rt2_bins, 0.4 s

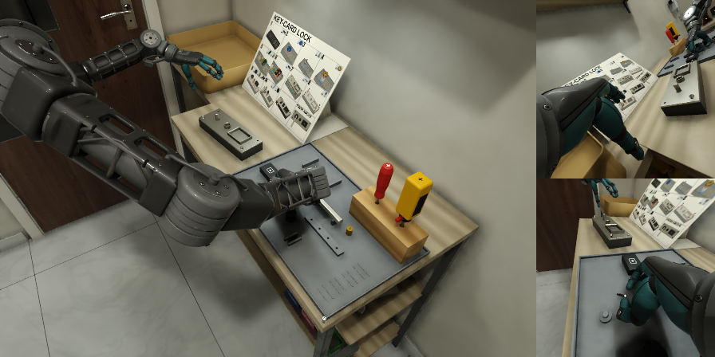R 466 -282 5, -36 25 -90, 57 82 0, 9, tips 17 30 106, 18 65 108, 6 43 74, -10 40 67. L 521 244 94, 35 -35 -87, -62 60 -50, 96, tips 15 12 123, 21 -106 124, 4 -106 125, -13 -107 122. Base. Camera 93 -871 783, 37 60 -71, 85 -53 -1

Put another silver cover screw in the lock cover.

0 128 128 126 128 128 128 233 128 130 128 129 126 128 128 128 128 128 128 128 128 128 128 128 128 128 0 128 128 128 128 128 128 128 128 128 128 128 128 128 128 128
